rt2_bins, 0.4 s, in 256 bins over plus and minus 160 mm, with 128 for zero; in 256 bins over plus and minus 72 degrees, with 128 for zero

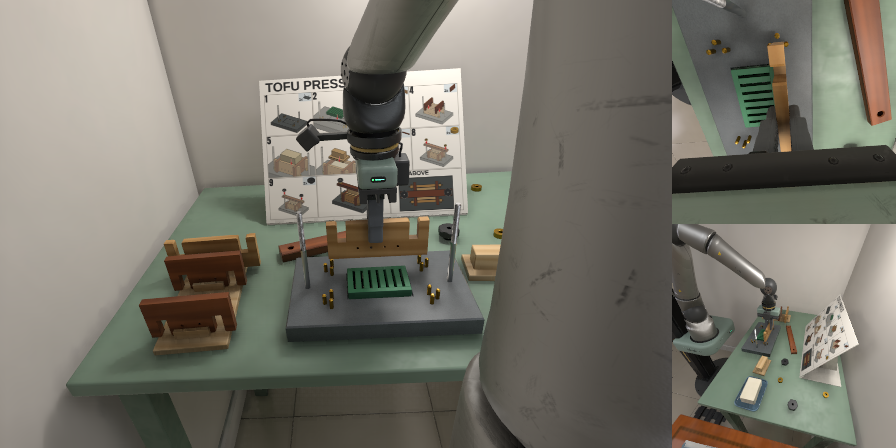R 458 35 862, 0 0 -100, 100 -2 0, 11. Base. Camera -23 82 1156, 87 2 -50, -1 -100 -6

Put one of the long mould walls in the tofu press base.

0 127 128 122 128 128 128 254 128 128 128
